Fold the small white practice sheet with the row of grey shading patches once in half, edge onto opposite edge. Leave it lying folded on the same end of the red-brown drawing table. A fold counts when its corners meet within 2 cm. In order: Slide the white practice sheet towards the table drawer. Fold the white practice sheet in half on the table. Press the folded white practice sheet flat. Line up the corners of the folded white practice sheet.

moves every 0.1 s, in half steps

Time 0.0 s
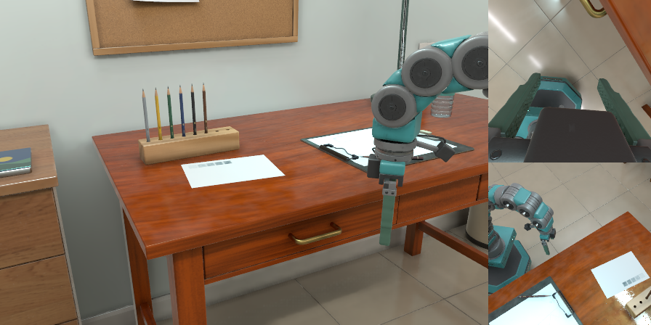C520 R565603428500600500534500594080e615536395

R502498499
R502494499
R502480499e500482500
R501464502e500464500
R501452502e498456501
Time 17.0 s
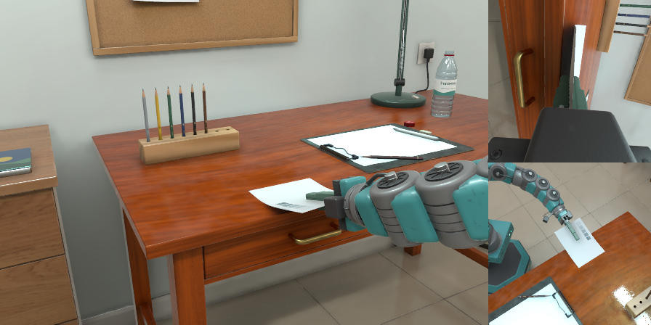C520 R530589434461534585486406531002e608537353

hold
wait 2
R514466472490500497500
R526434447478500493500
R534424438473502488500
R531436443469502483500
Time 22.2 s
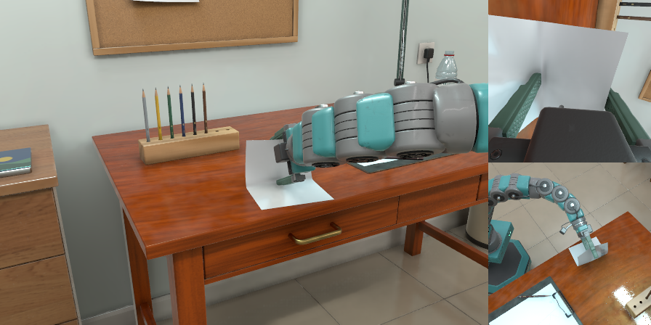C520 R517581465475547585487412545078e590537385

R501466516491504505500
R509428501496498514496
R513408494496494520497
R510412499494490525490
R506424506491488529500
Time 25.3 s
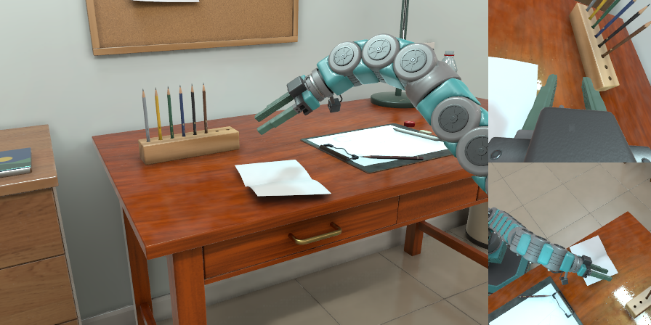C520 R507569493420557517489458590035e597554437

R496524514487492500500
R494534513487492498500
R497556510484490497497
R499576504482490496500
R500562500
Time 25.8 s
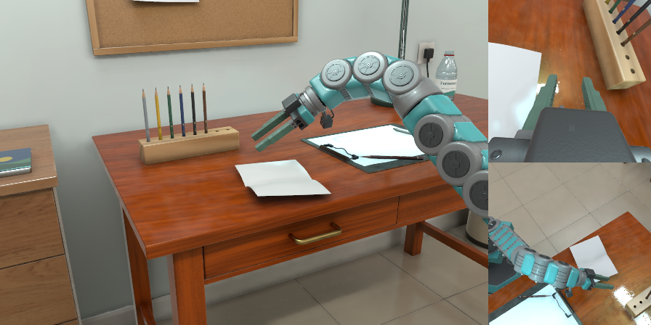C520 R505583496421561502480471594035e597564452

R502534493497498499500e492514490
R506512485e491502480
R506502485e497490478
R505496484e500484481
R505498484e501488483
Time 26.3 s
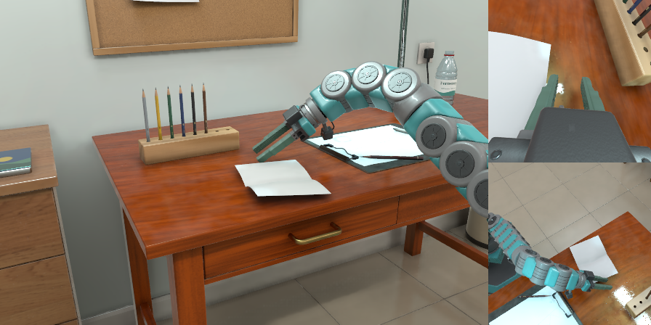C520 R506588494421561500479473594032e597564448

R504492486
R503480490
R503472490500500500500
R502468489
R505462484
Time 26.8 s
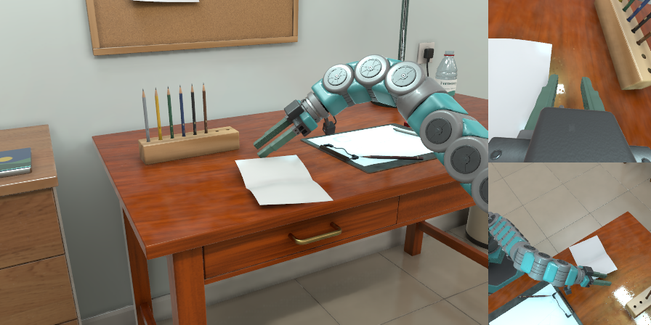C520 R507583491421561500479473594032e598561446

R507458478
R509454470
R509452463
R510454454
R512460449
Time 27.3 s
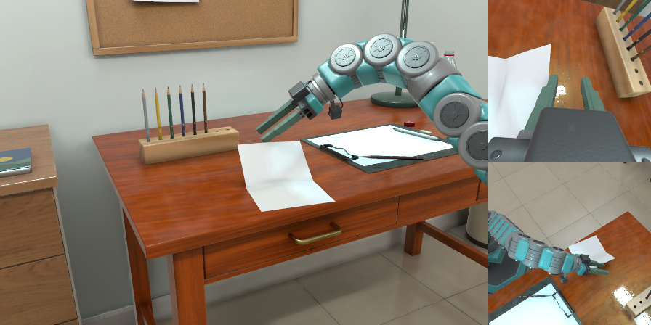C520 R509571482421561500479473594032e601550439

R517464444
R515474440
R516484435
R516492442
R513496464
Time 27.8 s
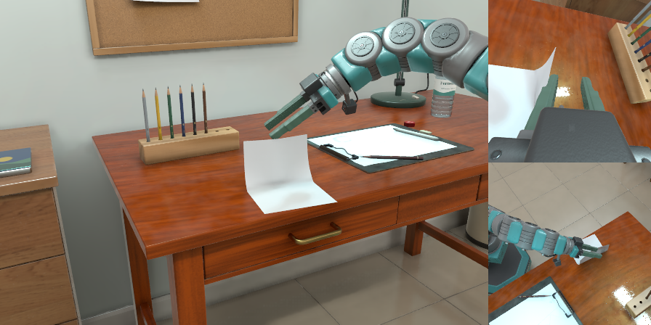C520 R512565467421561500479473594032e614535427

R506498485
hold
hold
hold
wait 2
R499496498
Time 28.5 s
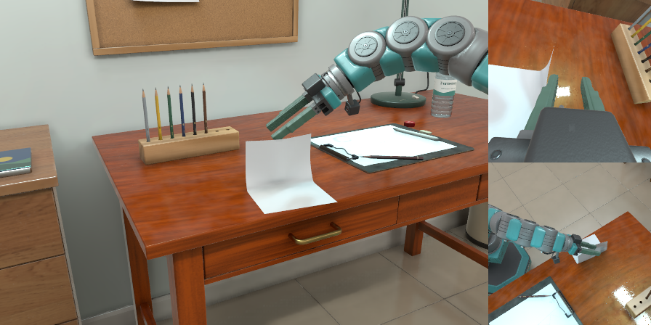C520 R513565464421562500479473594032e615534426

hold
hold
hold
R508504480
R512512462500502500500
